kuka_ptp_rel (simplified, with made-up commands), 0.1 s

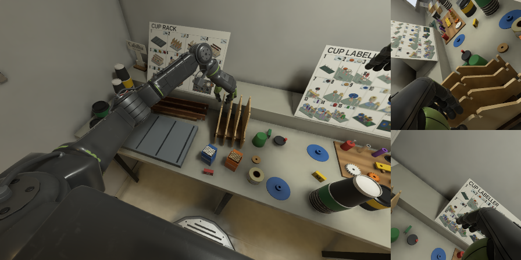R joints 92 47 -46 106 -109 112 -134, 476 -242 433, 0 0 -100, 100 0 0, 96, tips 15 -12 123, 21 106 124, 4 106 125, -13 107 122, -28 104 102. L joints 67 20 -49 64 79 -77 -56, 611 84 171, 17 2 -99, -11 99 0, 16, tips 15 -31 124, 21 -62 126, 4 -62 125, -12 -63 122, -28 -65 109. Torso joints 425. Base. Head 20 52. Camera 95 25 607, 58 21 -79, 34 -94 0

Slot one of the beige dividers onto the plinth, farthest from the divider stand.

L: PTP_REL {A1 -0.46, A2 -0.05, A3 -0.05, A4 -0.18, A5 -0.15, A6 0.42, A7 -0.35}
L: GRIP(8.4)
L: SET_thumb({thumb_x -1.0, thumb_y 4.6, thumb_z 0.9})
L: SET_index({index_x 0.0, index_y -2.4, index_z 0.8})
